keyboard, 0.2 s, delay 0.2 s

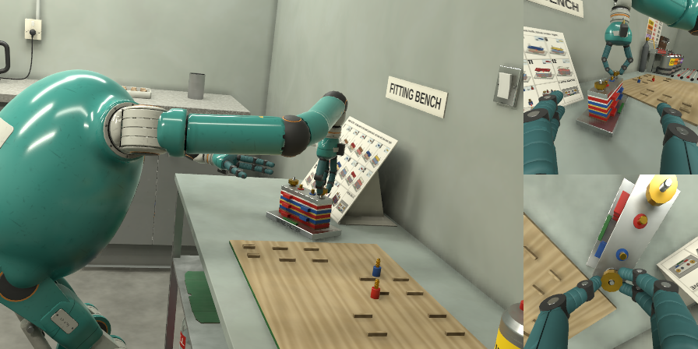R 217 448 1738, 0 100 0, 40 0 92, 21, tips 0 -20 145, 12 18 146, -12 18 146. L 32 454 1877, 84 9 -53, -54 0 -84, 126, tips 0 75 145, 12 -74 147, -12 -74 147. Base. Camera 583, 3 24 97, 99 -11 0

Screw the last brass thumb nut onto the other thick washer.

R> f2 x15
